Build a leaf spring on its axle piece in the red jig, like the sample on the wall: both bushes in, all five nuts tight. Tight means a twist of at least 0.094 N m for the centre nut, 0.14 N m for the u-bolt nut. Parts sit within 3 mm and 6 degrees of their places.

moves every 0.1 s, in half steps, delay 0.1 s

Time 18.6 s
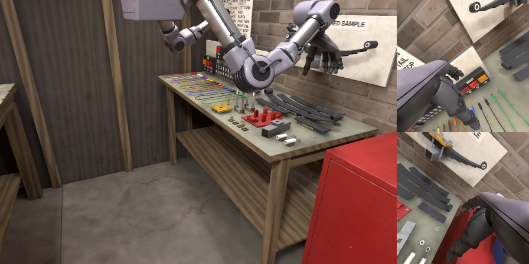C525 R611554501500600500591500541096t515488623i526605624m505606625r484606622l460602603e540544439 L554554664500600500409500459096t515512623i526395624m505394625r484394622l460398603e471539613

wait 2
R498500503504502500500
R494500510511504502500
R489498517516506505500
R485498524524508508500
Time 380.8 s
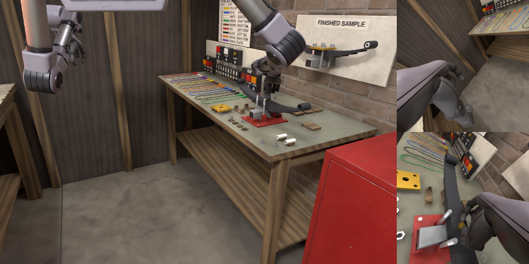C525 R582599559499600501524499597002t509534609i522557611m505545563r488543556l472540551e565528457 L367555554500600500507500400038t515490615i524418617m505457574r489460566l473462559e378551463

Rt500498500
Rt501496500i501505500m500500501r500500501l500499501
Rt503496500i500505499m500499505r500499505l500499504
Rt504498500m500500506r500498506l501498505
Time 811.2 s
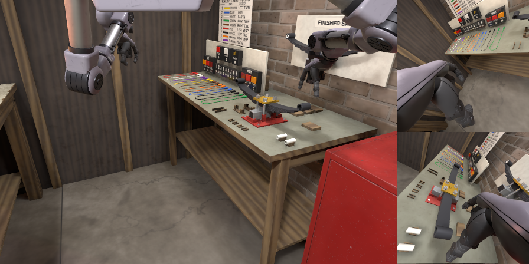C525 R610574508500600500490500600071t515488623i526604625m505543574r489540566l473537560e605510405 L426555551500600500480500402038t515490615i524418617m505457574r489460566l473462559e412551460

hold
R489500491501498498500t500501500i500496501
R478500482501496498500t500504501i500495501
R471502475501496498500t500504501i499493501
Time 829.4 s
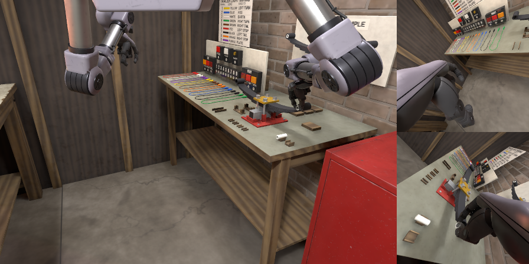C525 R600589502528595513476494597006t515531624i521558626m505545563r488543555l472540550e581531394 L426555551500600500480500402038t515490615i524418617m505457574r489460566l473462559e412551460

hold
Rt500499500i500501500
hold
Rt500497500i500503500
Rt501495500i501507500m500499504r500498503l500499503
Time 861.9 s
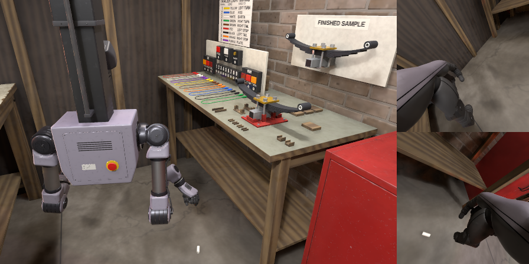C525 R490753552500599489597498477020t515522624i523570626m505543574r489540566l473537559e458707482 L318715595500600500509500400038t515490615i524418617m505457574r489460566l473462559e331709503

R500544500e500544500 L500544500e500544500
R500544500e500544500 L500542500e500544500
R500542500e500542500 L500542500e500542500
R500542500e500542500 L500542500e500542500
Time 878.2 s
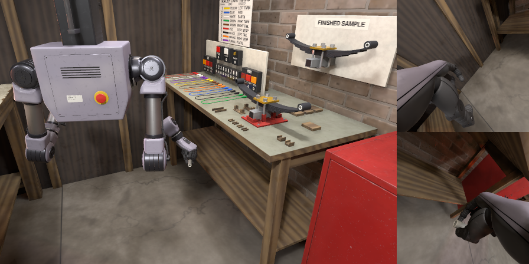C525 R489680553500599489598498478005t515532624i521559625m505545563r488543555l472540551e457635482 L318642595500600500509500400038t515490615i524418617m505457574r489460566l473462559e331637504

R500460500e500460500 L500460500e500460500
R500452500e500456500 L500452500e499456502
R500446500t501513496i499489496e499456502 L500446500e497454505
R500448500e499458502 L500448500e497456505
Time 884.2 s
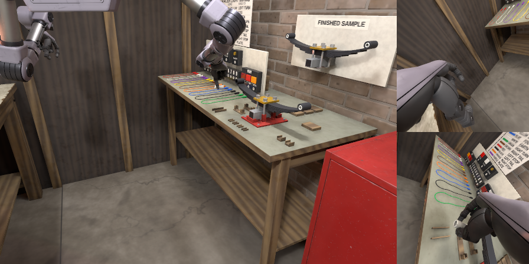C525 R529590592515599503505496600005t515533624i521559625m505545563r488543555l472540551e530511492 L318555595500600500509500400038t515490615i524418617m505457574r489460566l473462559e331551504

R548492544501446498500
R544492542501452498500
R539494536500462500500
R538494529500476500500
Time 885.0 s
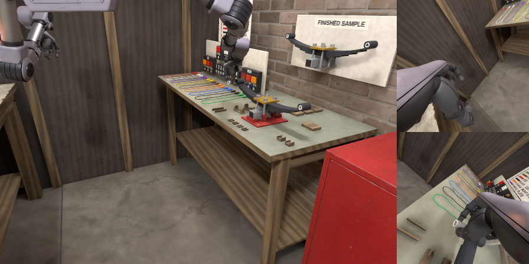C525 R544588605512599510460496591005t515533624i521559625m505545563r488543555l472540551e535505507 L318555595500600500509500400038t515490615i524418617m505457574r489460566l473462559e331551504

hold
hold
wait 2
R501500503
R505500503499500497500
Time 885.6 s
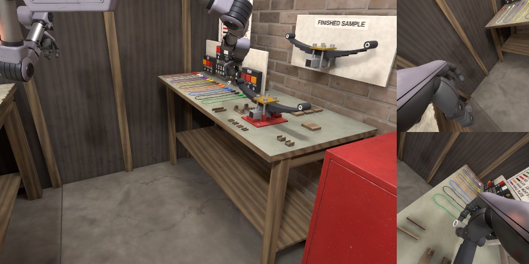C525 R544589604512599510459496591005t515533624i521559625m505545563r488543555l472540551e535505507 L318555595500600500509500400038t515490615i524418617m505457574r489460566l473462559e331551504

R508500505500498496500
R507500504502498497500
R505500503
hold
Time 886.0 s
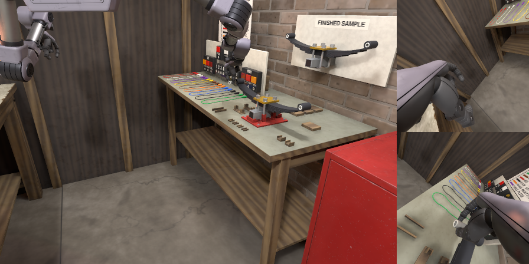C525 R545589605514598510458496591005t515533624i521559625m505545563r488543555l472540551e534506508 L318555595500600500509500400038t515490615i524418617m505457574r489460566l473462559e331551504

R503498502
R503498502
R505500503
Rt502512496i499489496
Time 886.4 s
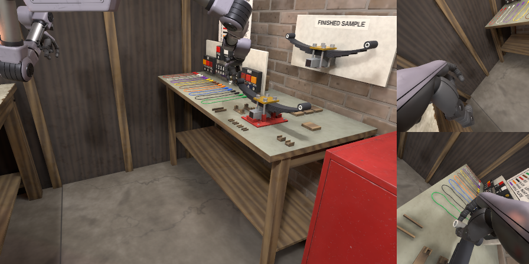C525 R546589606514598511459496591003t515534624i521558625m505545563r488543555l472540551e534506508 L318555595500600500509500400038t515490615i524418617m505457574r489460566l473462559e331551504

R500500500
hold
hold
hold
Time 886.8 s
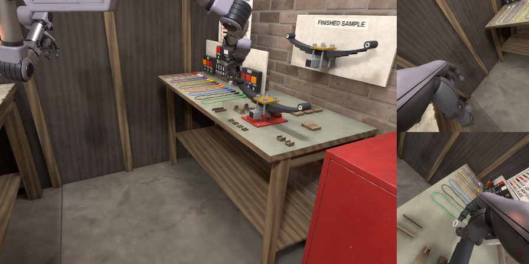C525 R546589606514598510459496591004t514533624i521559626m505545563r488543555l472540551e534506508 L318555595500600500509500400038t515490615i524418617m505457574r489460566l473462559e331551504

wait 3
R501500498
R502500497
R503500495
R503500495
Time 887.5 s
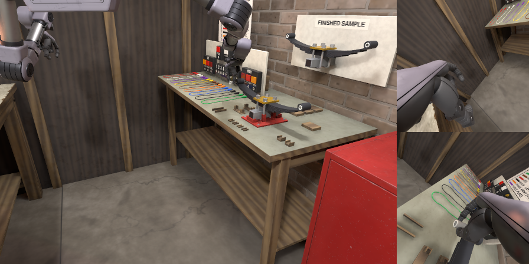C525 R546589605514598511459496591004t514533624i522559626m505545563r488543555l472540551e535506508 L318555595500600500509500400038t515490615i524418617m505457574r489460566l473462559e331551504

R503500495
R503502495
R504502498500504500500
R502500501501512498500
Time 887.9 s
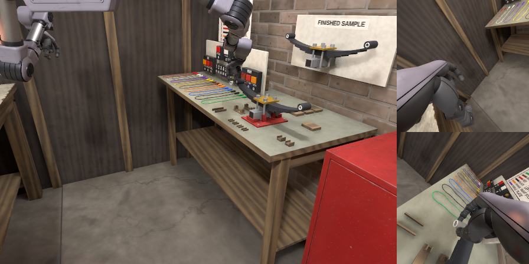C525 R547589604514598511459496591004t514533624i522559626m505545563r488543555l472540551e535505508 L318555595500600500509500400038t515490615i524418617m505457574r489460566l473462559e331551504

R500498504500520500500
R498500506500524500500
R501500510500526500500
R503500511501524498500t505513496i499487495
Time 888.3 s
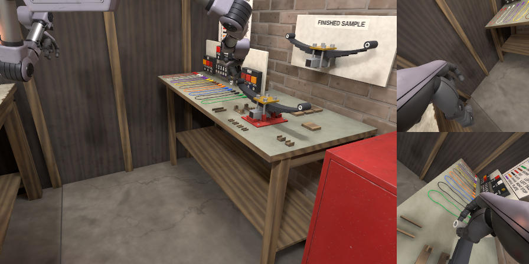C525 R547589605516598508472496596004t513533624i522559626m505545563r488543555l472540551e533509506 L318555595500600500509500400038t515490615i524418617m505457574r489460566l473462559e331551504

R505500510501518498500
R507500507
R510500506
R512500507
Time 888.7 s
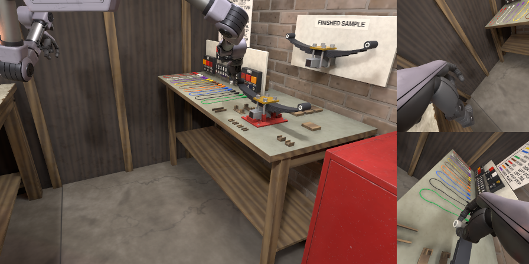C525 R548589607517598507482496598004t515533624i522559626m505545563r488543555l472540551e531512506 L318555595500600500509500400038t515490615i524418617m505457574r489460566l473462559e331551504

R511502505
R511500505
hold
R503500502
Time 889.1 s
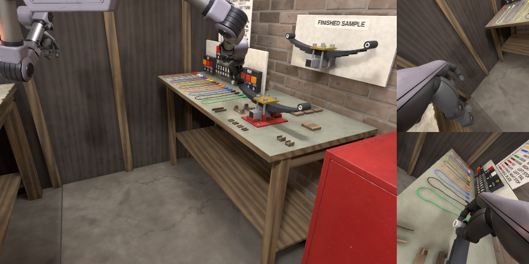C525 R551589608517598507482496598004t515533624i522559626m505545563r488543555l472540551e531512508 L318555595500600500509500400038t515490615i524418617m505457574r489460566l473462559e331551504

hold
hold
Rt503512497i499488496
Rt501505499i499495499
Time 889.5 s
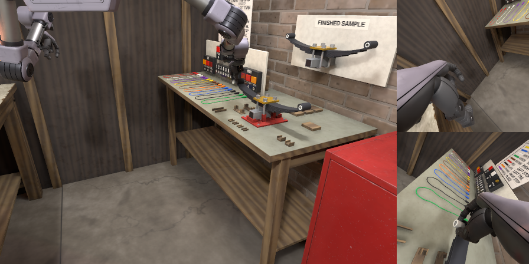C525 R551589608517598507482496598004t515533624i522559626m505545563r488543555l472540551e531513508 L318555595500600500509500400038t515490615i524418617m505457574r489460566l473462559e331551504

Rt500499500i500501500
hold
Rt500499500
Ri500501500
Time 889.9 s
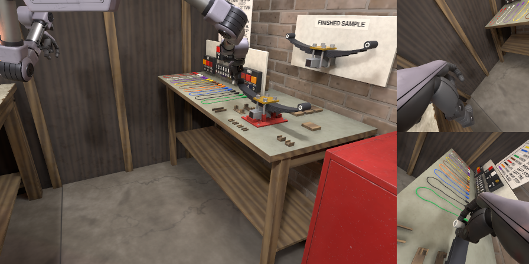C525 R551589608517598507482496598007t515531624i522561626m505545563r488543555l472540551e531513508 L318555595500600500509500400038t515490615i524418617m505457574r489460566l473462559e331551504

Rt500498500i500502500
Rt500495500i500506500m500499502r500499502l500499501
Ri500505500m500499505r500499505l500499504
Rt500497500i500503500m500498507r500498508l501498505
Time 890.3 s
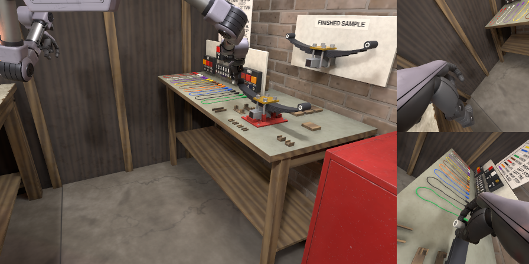C525 R551589608517598507482496598010t515530624i522563626m505545563r488543556l472540551e531513508 L318555595500600500509500400038t515490615i524418617m505457574r489460566l473462559e331551504

Rm500499507r500498507l501498506
R495500497498498503500m500500506r500499505l500499504
R487500494497496505500m500500504r500499503l500500503
R481500493496494507500m500500503r500500502
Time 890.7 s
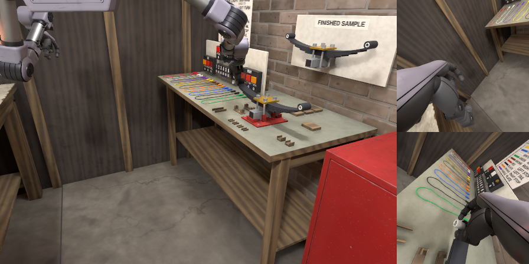C525 R550589608516599506481497598014t515527624i522567626m505543572r489540564l473538558e531512508 L318555595500600500509500400038t515490615i524418617m505457574r489460566l473462559e331551504

R479502492496492510500l500500501
R481500497497494508500
R483498504497496505500
R488500511
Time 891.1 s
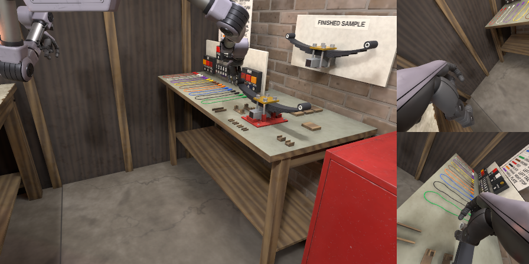C525 R546589607511599505477498597014t515526624i522567626m505543574r489540566l473538559e532511508 L318555595500600500509500400038t515490615i524418617m505457574r489460566l473462559e331551504

R496500514
R501500510
hold
hold
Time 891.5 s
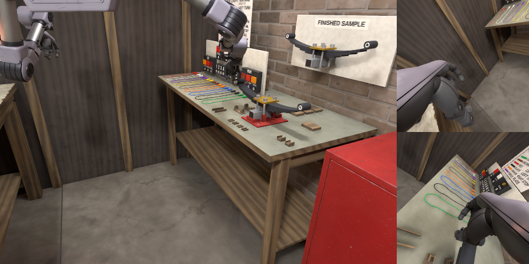C525 R545589609510599504477499597014t515526624i522567626m505543574r489540566l473538559e530513510 L318555595500600500509500400038t515490615i524418617m505457574r489460566l473462559e331551504

hold
R503500502
R507500504
R508500505
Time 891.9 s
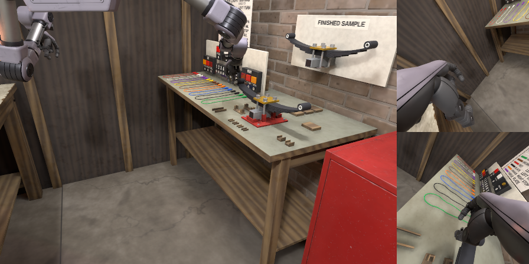C525 R546589609510599504477499597014t515526624i522567626m505543574r489540566l473538559e530513510 L318555595500600500509500400038t515490615i524418617m505457574r489460566l473462559e331551504

R508500505
R508500505
R508500505
R510498504
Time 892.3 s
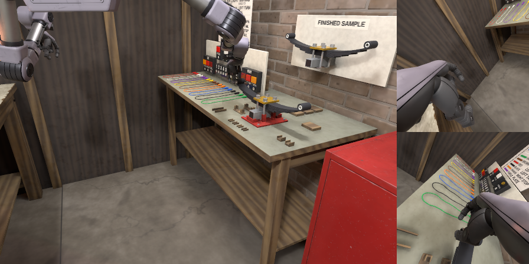C525 R547589610510599504477499597014t515526624i522567626m505543574r489540566l473538559e530514511 L318555595500600500509500400038t515490615i524418617m505457574r489460566l473462559e331551504

R510498504
R510498506
R508500505
R507502504
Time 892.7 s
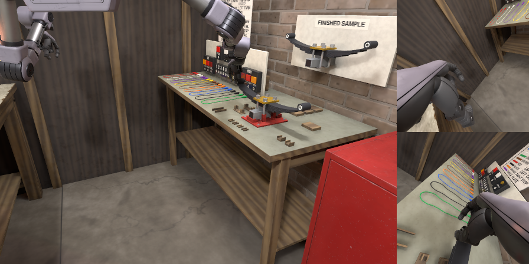C525 R549589612510599504477498597014t515526624i522567626m505543574r489540566l473538559e529514513 L318555595500600500509500400038t515490615i524418617m505457574r489460566l473462559e331551504

R508502503
R506500502
hold
hold
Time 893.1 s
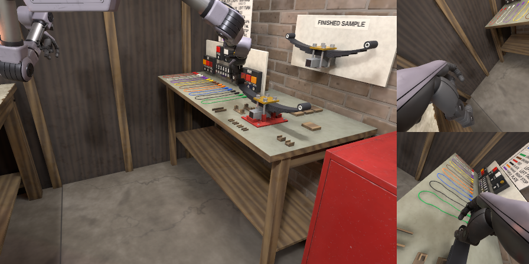C525 R550589612510599504477499597014t515527624i522567626m505543574r489540566l473538559e529514514 L318555595500600500509500400038t515490615i524418617m505457574r489460566l473462559e331551504

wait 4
R502498501
hold
hold
hold
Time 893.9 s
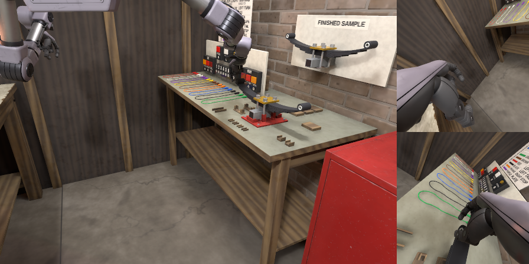C525 R551589612510599504477499597013t516527624i522567626m505543574r489540566l473538559e529514514 L318555595500600500509500400038t515490615i524418617m505457574r489460566l473462559e331551504

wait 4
R473492495t499499500i500501500
R444484491
R415472489500502504500t500495500i500504500
R396460493500506504500t500499500i500501500
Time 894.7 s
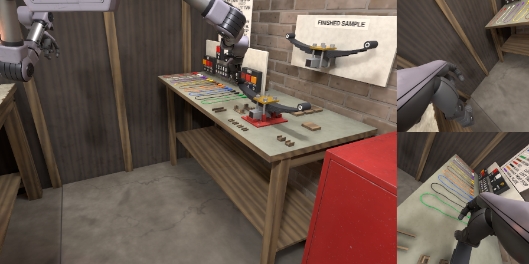C525 R545587611510599504477499597014t515526624i522567626m505543574r489540566l473538559e530513511 L318555595500600500509500400038t515490615i524418617m505457574r489460566l473462559e331551504

R386452497500506504500t500496500i500503500
R382452496498506506500t500499500i500500499
R380448495498506506500t500496500i500504500
R382450496497506505500t500499500i500501500
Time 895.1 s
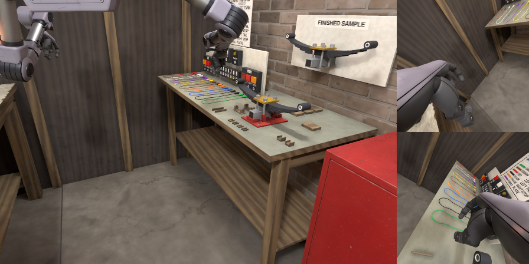C525 R519577610507600503481498598019t515523624i522570625m505543574r489540566l473538559e529514505 L318555595500600500509500400038t515490615i524418617m505457574r489460566l473462559e331551504

R382454499497506505500t500497500i500504500
R381458501498506506500t500499500i500501500
R382458496498506506500t500496500i500504500
R384454493497506505500t500499500i500501500
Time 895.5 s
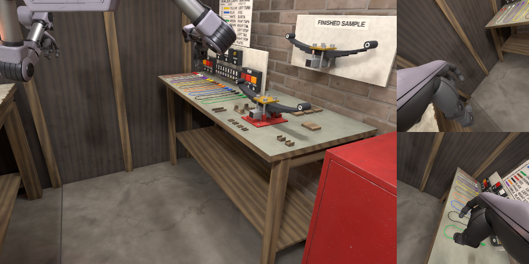C525 R495567610504600502486499599023t515520624i523573626m505543574r489540566l473538559e512533507 L318555595500600500509500400038t515490615i524418617m505457574r489460566l473462559e331551504

R391454493498504503500t500496500i500504500
R399456495498504503500t500499500i500501500
R418468498t500496500i500504500
R438476501496502502500t501493500i501506500
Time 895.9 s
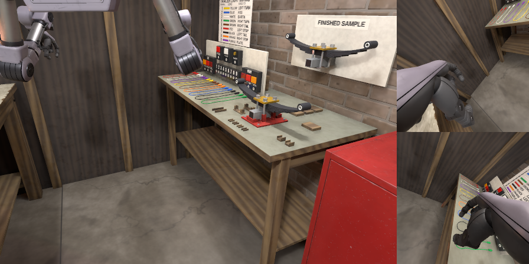C525 R475559608501600501490499599027t515517624i523576626m505543574r489540566l473538559e487547512 L318555595500600500509500400038t515490615i524418617m505457574r489460566l473462559e331551504

R468490501t501490500i501509500
R490496501t500489500i501511500
Rt500488500i501511500
Ri501509500
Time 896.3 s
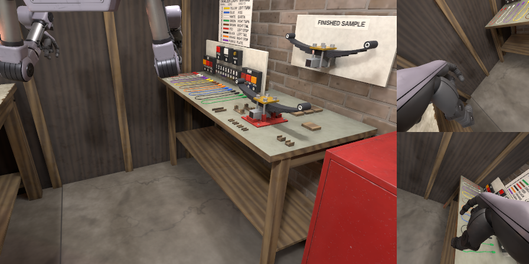C525 R467555609500600500491500600044t515507624i524587626m505543574r489540566l473538559e471551517 L318555595500600500509500400038t515490615i524418617m505457574r489460566l473462559e331551504

hold
Rt500498500i500502500
R500502500
hold
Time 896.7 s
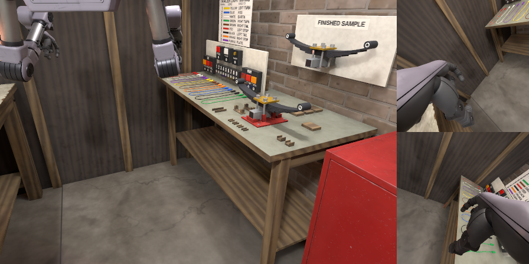C525 R467555609500600500490500600054t515500624i525593626m505543574r489540566l473538559e471551517 L318555595500600500509500400038t515490615i524418617m505457574r489460566l473462559e331551504

R500502500
hold
hold
hold
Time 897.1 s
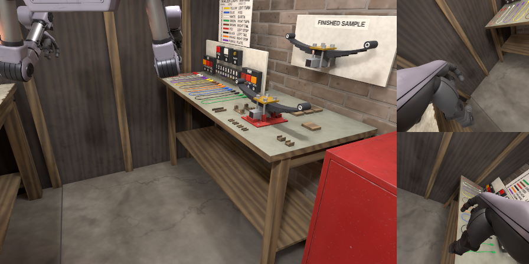C525 R467556609500600500490501600054t515499624i525593626m505543574r489540566l473538559e471551517 L318555595500600500509500400038t515490615i524418617m505457574r489460566l473462559e331551504

hold
hold
hold
hold
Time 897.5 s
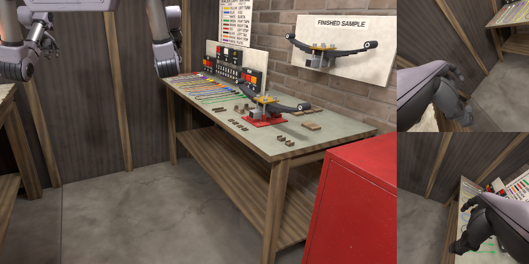C525 R467556609500600500490501600054t515499624i525593626m505543574r489540566l473538559e471551517 L318555595500600500509500400038t515490615i524418617m505457574r489460566l473462559e331551504

done
